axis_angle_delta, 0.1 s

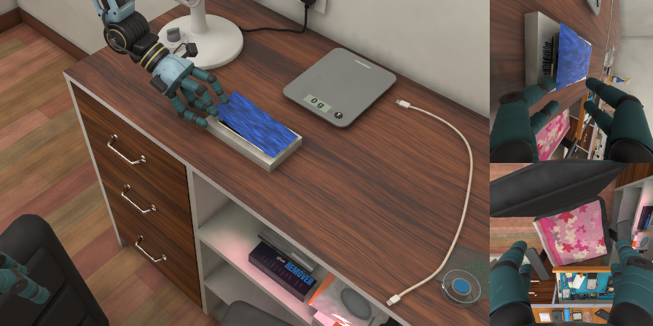R 533 12 306, 0 0 -100, 0 100 0, 112, tips 19 -66 131, 19 66 131, -19 66 131, -19 -66 131. L 313 555 64, 84 17 -51, 50 10 86, 36, tips 19 26 131, 19 -26 131, -19 -26 131, -19 26 131. Camera 860 32 786, -43 49 -76, 75 67 1

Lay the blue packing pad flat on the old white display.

right position: 0.0 0.0 0.0; rotation: 0.74 -0.67 0.09 0.1
left position: 0.1 0.0 0.2; rotation: 0.05 1.00 0.00 1.5; gripper: 4.3; thumb: 0.0 0.4 0.0; index: 0.0 -0.4 0.0; middle: 0.0 -0.3 0.0; ring: 0.0 0.4 0.0
